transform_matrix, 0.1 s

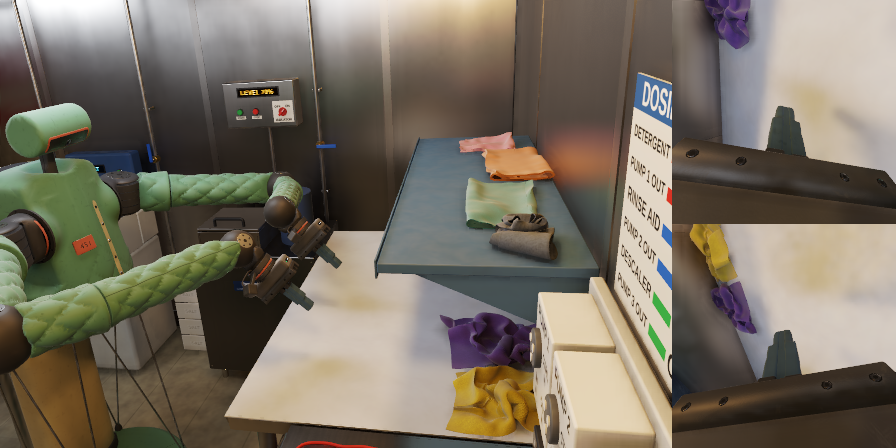R 857 -146 1033, 71 12 -70, -68 -13 -72, 0. L 860 89 1033, 72 0 -70, -70 0 -72, 0. Base. Camera 1286 -1214 1646, -29 89 -34, 96 28 -8
right matrix: 0.176 -0.684 0.708 0.857 -0.984 -0.126 0.123 -0.146 0.005 -0.718 -0.696 1.033; gripper: 0.000
left matrix: 0.001 -0.697 0.717 0.860 -1.000 0.001 0.002 0.089 -0.002 -0.717 -0.697 1.033; gripper: 0.000
base: 0.000 0.000 0.000

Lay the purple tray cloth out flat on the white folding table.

right matrix: 0.168 -0.683 0.711 0.900 -0.986 -0.114 0.123 -0.148 -0.003 -0.722 -0.692 1.019
left matrix: -0.003 -0.696 0.718 0.902 -1.000 0.003 -0.001 0.082 -0.001 -0.718 -0.696 1.018
